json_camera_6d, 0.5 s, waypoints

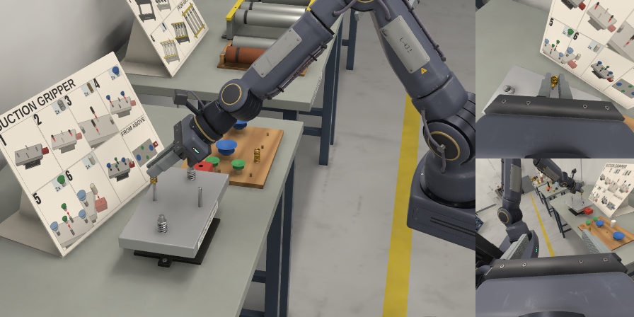R 346 -347 1906, -43 65 -62, -85 -7 52, 110. L -166 20 1575, -77 59 25, -9 -49 87, 14. Camera 951, 1 -87 -49
{"right": {"position": [0.346, -0.347, 1.906], "rotation": [-0.292, -0.754, -0.588, -0.852, -0.074, 0.518], "gripper": 0.110}, "left": {"position": [-0.166, 0.020, 1.575], "rotation": [-0.631, -0.645, -0.430, -0.093, -0.488, 0.868], "gripper": 0.014}}

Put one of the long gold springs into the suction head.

{"right": {"position": [0.346, -0.347, 1.906], "rotation": [-0.291, -0.754, -0.589, -0.853, -0.075, 0.517], "gripper": 0.110}, "left": {"position": [-0.167, 0.032, 1.581], "rotation": [-0.632, -0.645, -0.430, -0.093, -0.488, 0.868], "gripper": 0.008}}
